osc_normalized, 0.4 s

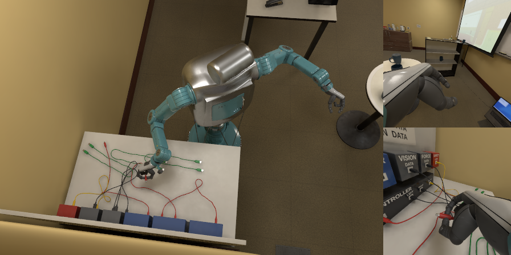R 286 -593 116, 45 -27 -85, -52 -86 0, 0, tips 17 35 106, 22 55 107, 6 45 63. L 391 559 232, 69 -32 -64, -42 -91 0, 17, tips 15 -25 124, 15 -69 125, 6 -43 74. Base. Camera 755 -426 1781, -36 11 -92, 39 92 -4

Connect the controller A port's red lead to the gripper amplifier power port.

[0.601, -0.130, 0.177, 0.036, 0.052, 0.017, 1.00, 0.008, 0.025, -0.016, 0.006, -0.020, -0.010, 0.000, 0.000, 0.000, 0.000, 0.000, 0.000, 0.000, 0.000, 0.000, 0.65, 0.000, 0.000, 0.000, 0.000, 0.000, 0.000, 0.000, 0.000, 0.000, 0.000, 0.000, 0.000]
